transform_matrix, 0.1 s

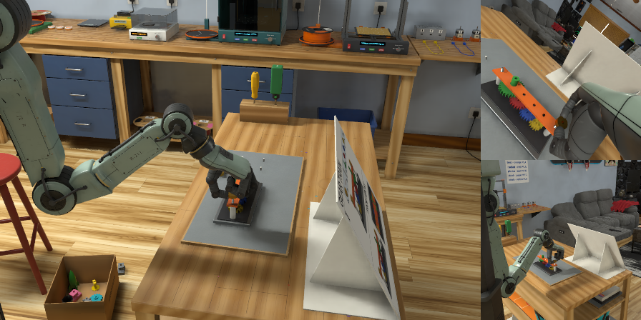R 519 -201 86, 2 -1 -100, 86 -52 2, 9, tips 23 36 129, 24 74 131, 8 54 76, -13 52 67. Base. Camera -8 -1076 740, 47 75 -47, 85 -52 1
matrix: 0.516 0.856 0.023 0.519 0.857 -0.516 -0.010 -0.201 0.003 0.025 -1.000 0.086; gripper: 0.009; thumb: 0.023 0.036 0.129; index: 0.024 0.074 0.131; middle: 0.008 0.054 0.076; ring: -0.013 0.052 0.067
base: 0.000 0.000 0.000

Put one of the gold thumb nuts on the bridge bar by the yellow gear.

matrix: 0.516 0.856 -0.008 0.519 0.856 -0.516 0.008 -0.201 0.002 -0.011 -1.000 0.085; gripper: 0.000; thumb: 0.022 0.041 0.126; index: 0.025 0.067 0.128; middle: 0.008 0.053 0.077
